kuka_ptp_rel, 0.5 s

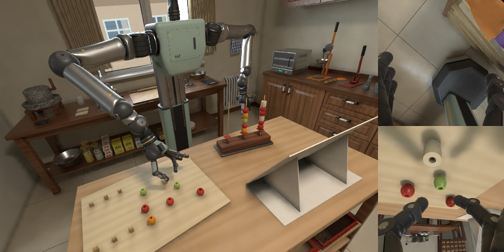R joints 86 77 -124 111 -20 -16 -1, 516 -366 921, 51 20 -84, -37 93 0, 36, tips 0 -28 145, 23 98 133, 0 26 147, -23 101 131. L joints 58 93 -128 121 -12 -30 -146, 207 440 810, 17 2 -99, 49 -87 7, 126, tips 0 76 145, 23 -74 147, 0 -74 147, -23 -74 147. Torso joints 857. Base. Camera 1011 -546 1431, -75 44 -50, 55 83 -9

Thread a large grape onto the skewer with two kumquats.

R: PTP_REL {A1 -3.14, A2 -4.62, A3 0.03, A4 -4.51, A5 3.22, A6 0.48, A7 0.77}
R: GRIP(36.7)
L: PTP_REL {A1 0.03, A2 -0.02, A3 0.04, A4 0.01, A5 -0.11, A6 -0.02, A7 0.07}
